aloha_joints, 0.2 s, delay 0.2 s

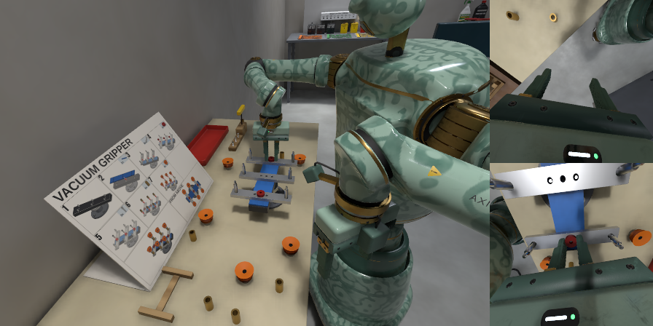R joints 99 37 -91 129 -126 109 -15, 366 -117 97, 0 0 -100, 95 -31 0, 20. L joints 117 82 -92 129 145 -124 13, 361 356 182, 0 -1 -100, -98 -22 0, 74. Torso joints 284. Base. Camera 545 597 566, -10 -83 -55, -98 17 -7
[2.042, 1.433, -1.607, 2.245, 2.530, -2.167, 0.233, 0.68, 1.728, 0.642, -1.587, 2.252, -2.204, 1.899, -0.259, 0.18, 0.284, 0.000, 0.000, 0.000]

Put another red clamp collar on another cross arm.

[2.042, 1.433, -1.607, 2.245, 2.531, -2.168, 0.233, 0.68, 1.728, 0.640, -1.588, 2.252, -2.204, 1.899, -0.258, 0.45, 0.284, 0.000, 0.000, 0.000]
